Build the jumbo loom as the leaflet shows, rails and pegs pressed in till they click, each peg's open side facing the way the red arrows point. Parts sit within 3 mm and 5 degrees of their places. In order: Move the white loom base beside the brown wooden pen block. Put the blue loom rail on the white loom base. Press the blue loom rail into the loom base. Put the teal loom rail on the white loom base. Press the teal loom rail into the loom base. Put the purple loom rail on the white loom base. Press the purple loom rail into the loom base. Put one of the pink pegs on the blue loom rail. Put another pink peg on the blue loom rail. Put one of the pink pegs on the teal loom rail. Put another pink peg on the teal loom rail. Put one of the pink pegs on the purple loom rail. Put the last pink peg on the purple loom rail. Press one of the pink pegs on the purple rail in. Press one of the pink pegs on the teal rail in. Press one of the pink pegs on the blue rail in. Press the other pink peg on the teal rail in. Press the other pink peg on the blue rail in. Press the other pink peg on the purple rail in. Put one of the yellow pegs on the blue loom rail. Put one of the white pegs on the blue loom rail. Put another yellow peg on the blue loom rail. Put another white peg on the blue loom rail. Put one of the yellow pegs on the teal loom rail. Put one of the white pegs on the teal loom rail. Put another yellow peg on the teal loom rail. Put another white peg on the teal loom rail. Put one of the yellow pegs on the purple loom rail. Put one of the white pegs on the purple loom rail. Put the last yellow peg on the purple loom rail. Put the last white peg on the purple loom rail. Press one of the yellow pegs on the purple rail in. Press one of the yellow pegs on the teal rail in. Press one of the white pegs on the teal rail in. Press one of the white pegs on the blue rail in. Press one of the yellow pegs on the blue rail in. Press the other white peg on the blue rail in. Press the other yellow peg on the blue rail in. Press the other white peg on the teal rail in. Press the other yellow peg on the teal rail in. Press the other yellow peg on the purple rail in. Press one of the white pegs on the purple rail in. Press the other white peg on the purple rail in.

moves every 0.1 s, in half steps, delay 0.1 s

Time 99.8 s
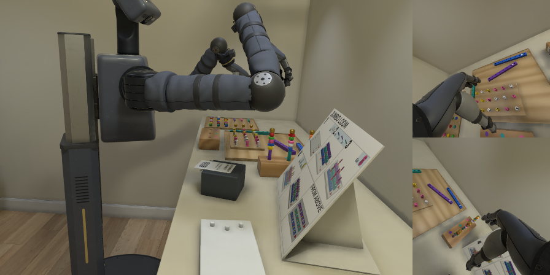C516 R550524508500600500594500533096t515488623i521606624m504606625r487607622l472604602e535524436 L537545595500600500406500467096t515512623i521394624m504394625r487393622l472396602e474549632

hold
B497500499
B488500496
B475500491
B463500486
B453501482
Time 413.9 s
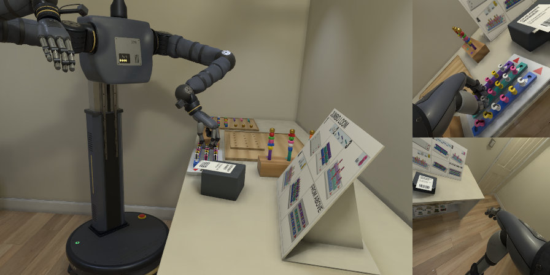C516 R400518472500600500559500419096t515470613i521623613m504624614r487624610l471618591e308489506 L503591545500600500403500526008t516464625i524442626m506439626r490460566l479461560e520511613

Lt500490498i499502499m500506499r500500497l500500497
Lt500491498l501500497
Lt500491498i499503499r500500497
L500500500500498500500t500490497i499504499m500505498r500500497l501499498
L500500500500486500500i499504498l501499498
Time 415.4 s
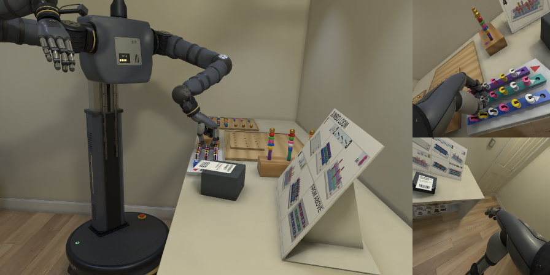C516 R400518471500600500559500419096t515470613i521623613m504624614r487624610l471618591e308488506 L503591545500600500401500489005t514462625i523443625m506440625r490458557l478458552e516516607

Lt500497499i500501500m500502499
Lt500501500i500499500m500499500l500501501
Lt500502500i500498500m500498500
Lt500503500i500496500m500496500
Lt500504500i500495500m500495500
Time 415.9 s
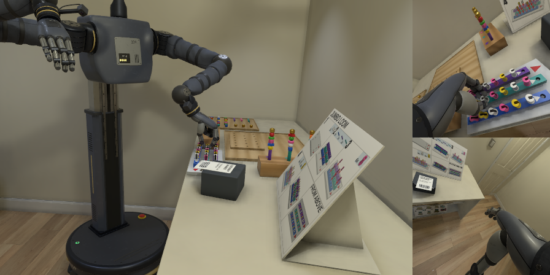C516 R400518471500600500559500419096t515470613i521623613m504624614r487624610l471618591e308488506 L503591545500600500401500489008t514464625i524442625m506439626r490458557l478459552e516516607

Lt500506500i500495500m500494500r500501502l501501502
Lt501504500i500498501r500502506l501502503
Lm500495501l501502503
Lm500495501l501502503
L503500500r500500502l500500502
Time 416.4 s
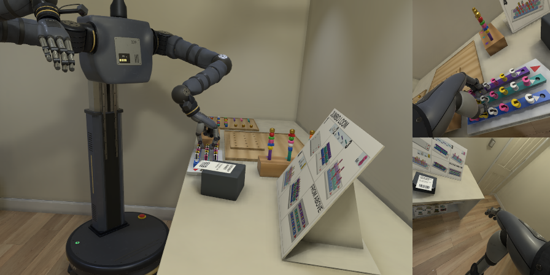C516 R400518471500600500559500419096t515470613i521623613m504624614r487624610l471618591e308488506 L503591545500600500401500489018t515470625i524437626m506436625r490460562l479461555e516516607

L501486502r500500502l500500502
L502470503i500499500r500500502l500500502
L501460502m500502501r500500502
L498460501m500504500l500500501e507472500
L497476500m500504500l500499501e504482499
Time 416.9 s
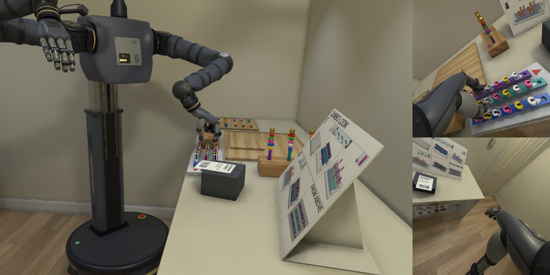C516 R400518471500600500559500419096t515470613i521623613m504624614r487624610l471618591e308488506 L503586545500600499401500489020t515470625i524436626m506432626r490460565l479462558e518513608

L499492498
R500500500 L499500498
hold
hold
Lt515494499i501487501m500495501r500500502
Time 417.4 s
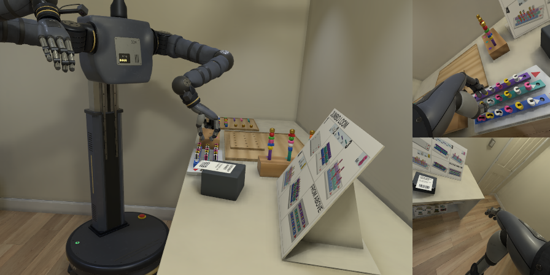C516 R400518471500600500559500419096t515470613i521623613m504624614r487624610l471618591e308488506 L503582545500600500401500489019t515470625i524436626m506436626r490460566l479461559e518511608

Lt539477491i503461497m501472505r499500516l500501506
L501500502t548459476i503442487m500441498r496474548l497492530
Lt533447462i502439472m498431484r493423546l487457544
Lt502447457i500465480m497445474r493403515l479427524
Lt490466471i499485488r496428486l482432497
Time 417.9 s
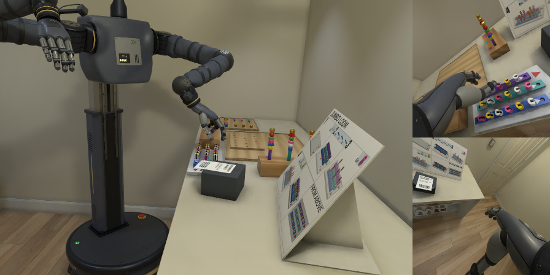C516 R400518471500600500559500419096t515470613i521623613m504624614r487624610l471618591e308488506 L503582545500600500401500489039t568431602i527376614m506378625r486432616l475451593e518511608

Lt491486489i500494494m499492493l492467488
Lt497500501i496506506m500507506r500491492l498491493
Lt498514510i491536523m499547521r501518511l501504503
Lt489528513i491570527m500589502r504571513l507535512
Lt478540508i495574514m502589463r507595479l517569494
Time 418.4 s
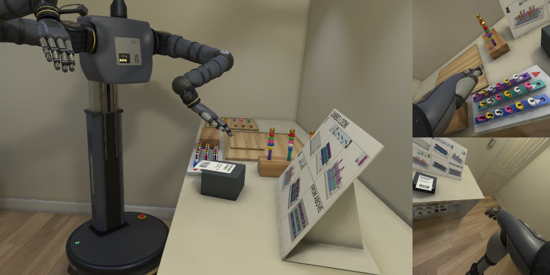C516 R400518471500600500559500419096t515470613i521623613m504624614r487624610l471618591e308488506 L503582545500600500401500489017t558402580i522372612m504367619r483364606l458387593e518511608

Lt470542496i500555500m503553453r506571453l517564467
Lt476531493i501526496m502515470r503527455l505537460
Lt487516495i501510498l505508474
Lt494503496i500503499m500501494r500500492l503500491
L500502500t497502499i500503499m500500495l501499496
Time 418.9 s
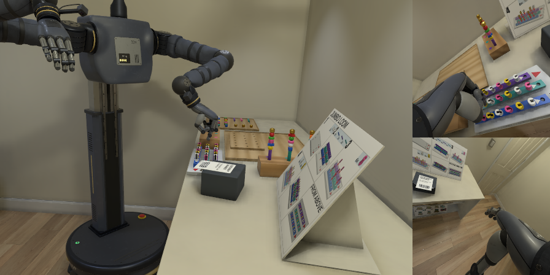C516 R400518471500600500559500419096t515470613i521623613m504624614r487624610l471618591e308488506 L503582545500600500401500489000t524454582i517449625m506457579r490460569l476462564e518511608

L498516504t498502499
L497528510
L498522507
hold
L500500500
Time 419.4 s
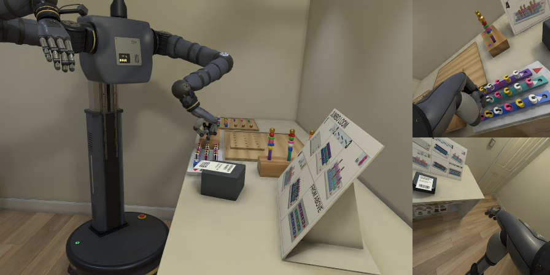C516 R400518471500600500559500419096t515470613i521623613m504624614r487624610l471618591e308488506 L503586546500600500401500489000t521456580i517453624m506457575r490460566l477461560e518513608

hold
L500500500
L503508498
L504514495
L502514496
L500508500
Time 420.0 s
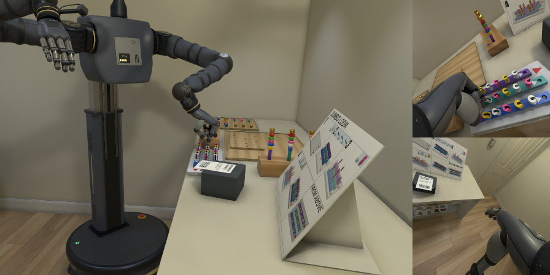C516 R400518472500600500559500419096t515470613i521623613m504624614r487624610l471618591e308488506 L503588545500600500401500489000t521456580i517453624m506457574r490460566l477461560e517514608

L501506502
L502506503i500498501
L502508503
L500510503i499496501
L500516503
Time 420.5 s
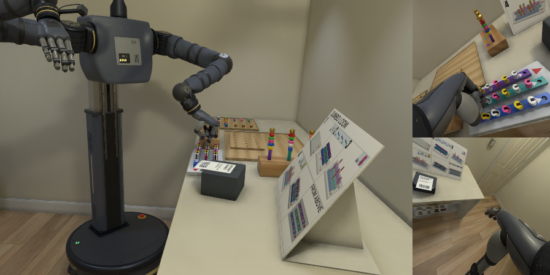C516 R400518472500600500559500419096t515470613i521623613m504624614r487624610l471618591e308488506 L504589545500600499401500489000t521456580i518455624m506457574r490460566l477461560e517515608

L498520501i499497501
L498522501
L500518503
L498500504i499494502e502492499
L502480506
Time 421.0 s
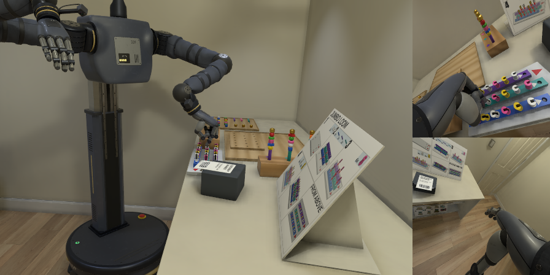C516 R400518472500600500559500419096t515470613i521623613m504624614r487624610l471618591e308488506 L504589545500600499401500489000t521456580i518457623m506457574r490460566l477461560e517515608

L533480513i499495502
L559490521
L548498516i500501500
hold
hold
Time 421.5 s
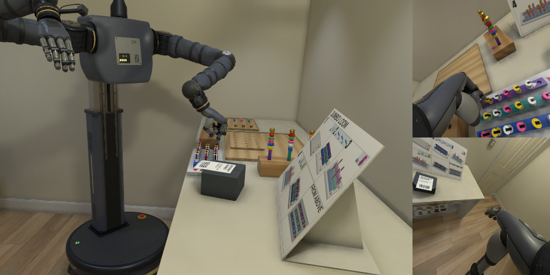C516 R400518472500600500559500419096t515470613i521623613m504624614r487624610l471618591e308488506 L512586548499600499401499489000t521456580i517451625m506457574r490460566l477461560e521512614

L499498498
hold
hold
hold
L501502502
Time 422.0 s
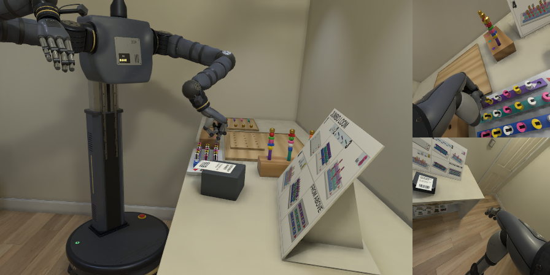C516 R400518472500600500559500419096t515470613i521623613m504624614r487624610l471618591e308488506 L512586548500600500401500489000t521456580i517452625m506457574r490460566l477461560e521512614

hold
R500500500 L501500502
hold
hold
L498508501
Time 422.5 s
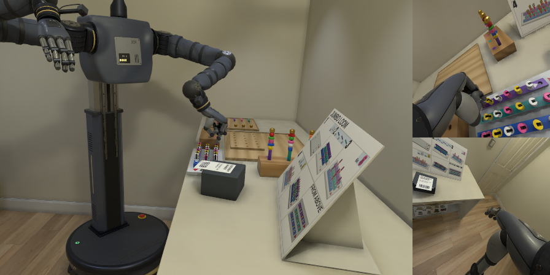C516 R400518472500600500559500419096t515470613i521623613m504624614r487624610l471618591e308488506 L513586548500600500401500489000t521456580i517452625m506457574r490460566l477461560e521512614

L497516500
L498518501
L500516503
L498518504
L496524505e496506495
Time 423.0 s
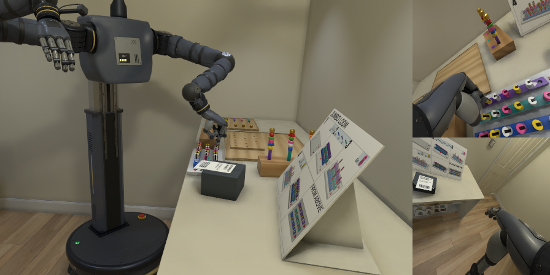C516 R400518472500600500559500419096t515470613i521623613m504624614r487624610l471618591e308488506 L513589548500600499401500489000t521456580i517454624m506457574r490460566l477461560e520513614

L496524505
L495520504
L495502504i499495502
L496480501
L498462501
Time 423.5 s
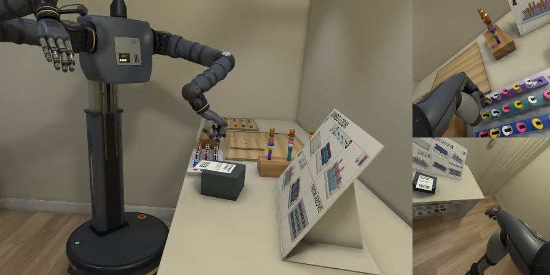C516 R400519472500600500559500419096t515470613i521623613m504624614r487624610l471618591e308488506 L512588549500600499401500489000t521456580i517452624m506457574r490460566l477461560e520513614

L501456502i500499500
L498474504i500499500
L500490500i500499500
Li500498501
Li500498501
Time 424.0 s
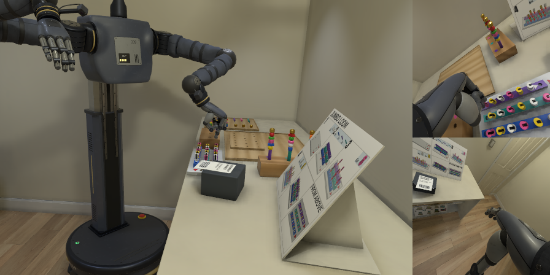C516 R400518472500600500559500419096t515470613i521623613m504624614r487624610l471618591e308488506 L512581549500600500401500489000t521456580i518454624m506457574r490460566l477461560e521509615

hold
L498500501
hold
L497500500
hold
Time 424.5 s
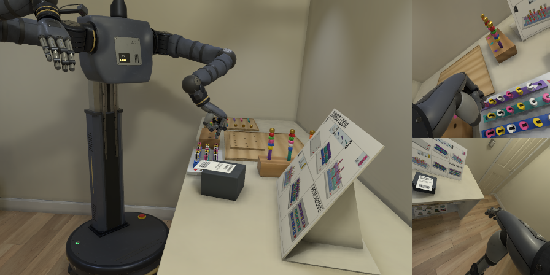C516 R400518472500600500559500419096t515470613i521623613m504624614r487624610l471618591e308488506 L512582549500600500401500489000t521456580i518452625m506457574r490460566l477461560e521509615

hold
hold
L499482506
L497460512e508474507
L487446533e514466522
L475442557e517468535
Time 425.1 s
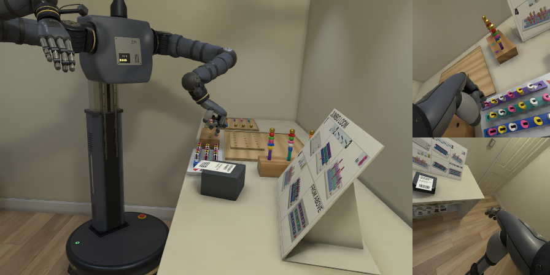C516 R400518471500600500559500419096t515470613i521623613m504624614r487624610l471618591e308488506 L512578550500600499401500489000t521456580i518452625m506457574r490460566l477461560e522507615

L466446574e517470542
L460452583e516456541
L458458587e513438533
Re498500501 L459462584e508434527
L466472571e503448520
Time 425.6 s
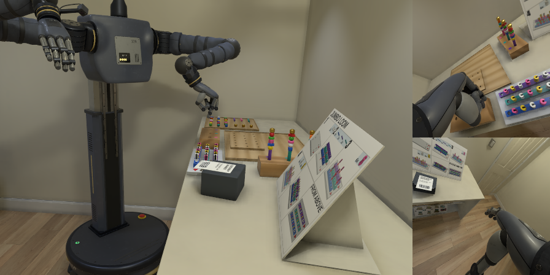C516 R400518472500600500559500419096t515470613i521623613m504624614r487624610l471618591e308488506 L502564568500600499401500489000t521456580i518452625m506457574r490460566l477461560e526495626

L476480554e501470517
Re500502500 L487490530e502488509
hold
hold
hold
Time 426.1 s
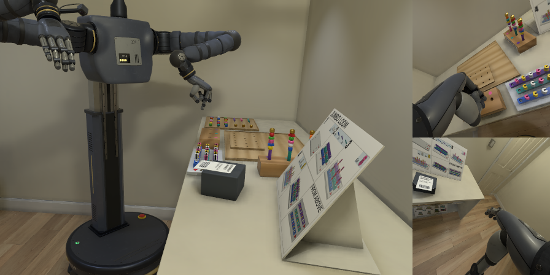C516 R400518472500600500559500419096t515470613i521623613m504624614r487624610l471618591e308488506 L497559580500600499401500489000t521456580i518452625m506457574r490460566l477461560e527488630

hold
hold
Lt500499502i499497501
Lt499501518i498483504m500499511r500501505l501501501
Lt496519538i500465504m499491531r500498527l501503514
Lt495542540i503457501m498462547r498471551l499490538
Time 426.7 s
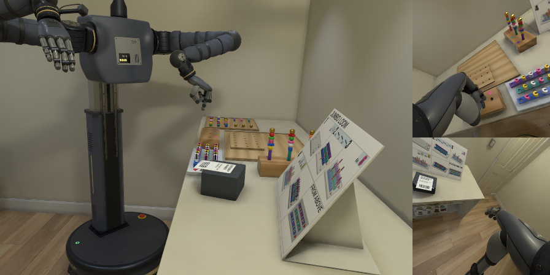C516 R400518472500600500559500419096t515470613i521623613m504624614r487624610l471618591e308489506 L497559580500600500401500489000t521456586i517447626m506457577r490460567l478461560e527488629

Lt495552523i504462497m498441537r497443548l494457545
Lt498536505i502477496m499449516r497443525l493437526
Lt499518497i502487496r501467505l497451504
Lm500491499r501484498
Lr501491498l500491496
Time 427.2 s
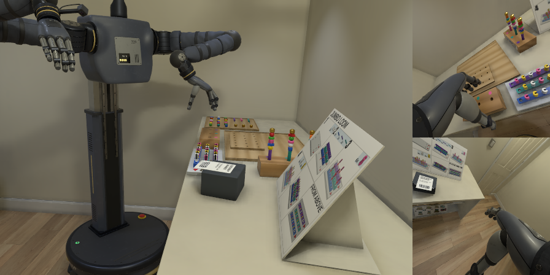C516 R400518472500600500559500419096t515470613i521623613m504624614r487624610l471618591e308489506 L497559580500600500401500489096t515509624i520398625m504397625r487402623l472405607e527488629

Ll499494497
hold
hold
hold
hold
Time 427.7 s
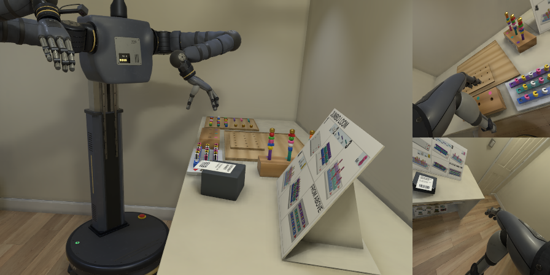C516 R400518472500600500559500419096t515470613i521623613m504624614r487624610l471618591e308489506 L497559580500600500401500489096t515512623i521398625m504394625r488393621l472396602e527488629

hold
hold
hold
hold
hold
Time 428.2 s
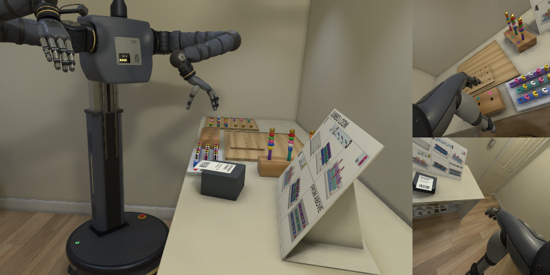C516 R400518472500600500559500419096t515470613i521623613m504624614r487624610l471618591e308489506 L497559580500600500401500489096t515512623i521398625m504394625r488393621l472395602e527488629

hold
hold
hold
hold
hold
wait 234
done
